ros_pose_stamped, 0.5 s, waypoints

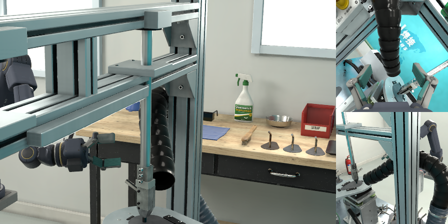R 620 -88 1233, 94 33 10, 12 -59 80, 96. Camera 1202 -1295 1660, -34 91 -23, 94 35 2
pose: {position: {x: 0.6200, y: -0.0882, z: 1.2331}, orientation: {x: 0.539, y: 0.398, z: 0.709, w: 0.219}}
gripper: {position: 0.0958}

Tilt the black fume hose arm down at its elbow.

pose: {position: {x: 0.5669, y: -0.1126, z: 1.2282}, orientation: {x: 0.561, y: 0.371, z: 0.694, w: 0.258}}
